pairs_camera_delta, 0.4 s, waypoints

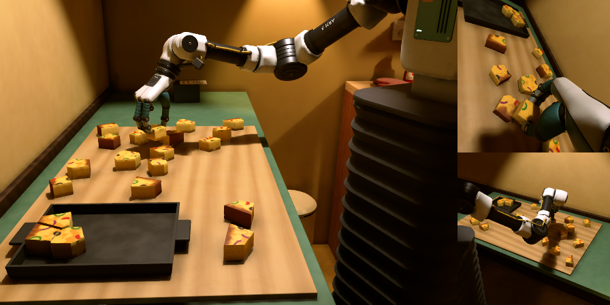R -201 -71 1143, -1 93 36, -67 26 -69, 37, tips 15 19 125, 23 71 125, 6 71 126, -10 42 56, -22 41 51. Base. Camera 439, 1 -93 -36

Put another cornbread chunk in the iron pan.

position x=-1 y=+0 z=+0 rotation rx=+0.0 ry=-0.1 rz=+0.2 grip=-15 thumb thumb_x=+1 thumb_y=+9 thumb_z=-2 index index_x=+0 index_y=-4 index_z=-1 middle middle_x=+0 middle_y=-5 middle_z=-1 ring ring_x=+0 ring_y=+0 ring_z=+0 little little_x=+1 little_y=-1 little_z=+1 | base forward=-4 left=-41 turn_left=+14.5
